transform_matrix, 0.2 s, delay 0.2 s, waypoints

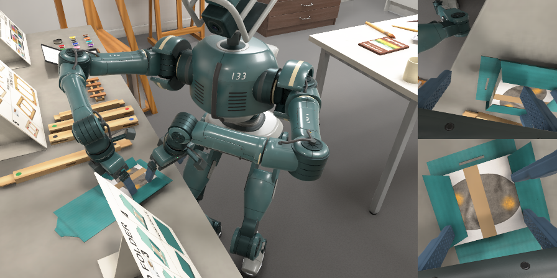R 457 -144 42, -25 10 -96, 33 95 1, 103. L 369 -54 53, -14 -41 -90, 94 -33 0, 104. Base. Camera 1035 415 761, -72 -35 -60, -44 90 0
right matrix: -0.911 0.325 -0.255 0.457 0.310 0.946 0.098 -0.144 0.273 0.010 -0.962 0.042; gripper: 0.103
left matrix: 0.295 0.945 -0.141 0.369 0.850 -0.327 -0.413 -0.054 -0.437 0.002 -0.900 0.053; gripper: 0.104
base: 0.000 0.000 0.000

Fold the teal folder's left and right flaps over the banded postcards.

right matrix: -0.909 0.328 -0.258 0.457 0.315 0.945 0.092 -0.145 0.274 0.003 -0.962 0.035; gripper: 0.104
left matrix: 0.296 0.945 -0.142 0.371 0.854 -0.328 -0.404 -0.036 -0.428 -0.001 -0.904 0.053
base: 0.001 0.000 0.001
